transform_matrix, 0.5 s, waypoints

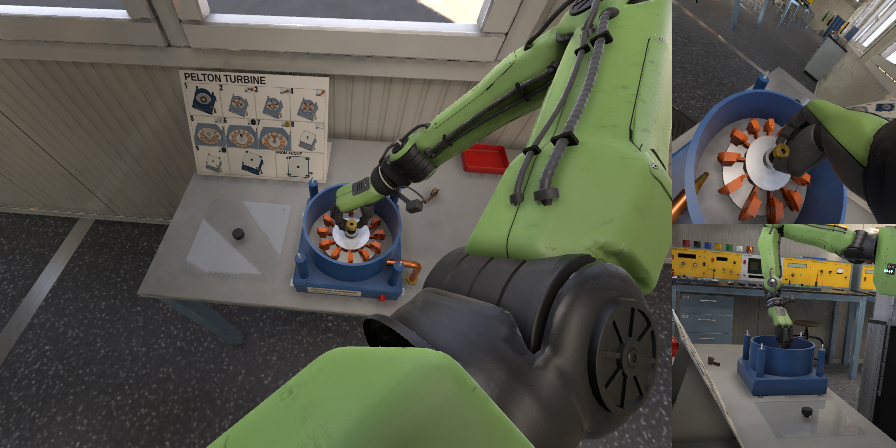R 373 -293 137, -1 1 -100, 61 79 0, 17, tips 15 30 124, 23 62 125, 6 62 126, -10 43 56. Base. Head -37 57. Camera 105 -42 707, 43 -33 -84, -61 -80 0
matrix: -0.789 0.615 -0.006 0.373 0.615 0.789 0.008 -0.293 0.010 0.003 -1.000 0.137; gripper: 0.017; thumb: 0.015 0.030 0.124; index: 0.023 0.062 0.125; middle: 0.006 0.062 0.126; ring: -0.010 0.043 0.056
base: 0.000 0.000 0.000
head: -0.651 1.001

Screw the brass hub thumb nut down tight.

matrix: -0.533 0.846 0.007 0.373 0.846 0.533 -0.015 -0.294 -0.016 -0.002 -1.000 0.135; gripper: 0.003; thumb: 0.017 0.051 0.117; index: 0.022 0.052 0.122; middle: 0.006 0.051 0.122; ring: -0.010 0.042 0.056
